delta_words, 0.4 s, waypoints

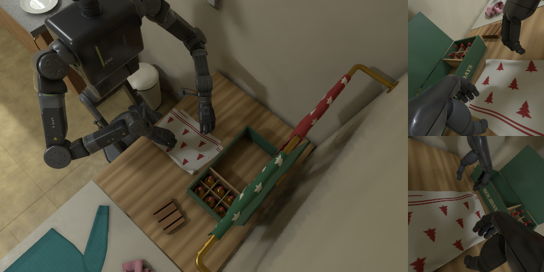R -108 1184 510, 0 100 0, 100 0 -6, 49, tips 14 15 125, 21 79 126, 4 79 126, -12 80 122, -28 82 110. L 68 1184 596, -1 100 0, -17 0 99, 49, tips 15 -15 124, 22 -79 125, 4 -80 125, -13 -80 122, -28 -82 110. Base. Camera 2052, 6 91 41, 100 -7 0

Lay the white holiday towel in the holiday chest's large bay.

R right 41 down 5 near 16 cw 15 open 1t500500500i500500500m500500500r500500500l500500500 L down 6 away 49 ccw 15 open 1t500500500i500500500m500500500r500500500l500500500 B500500500
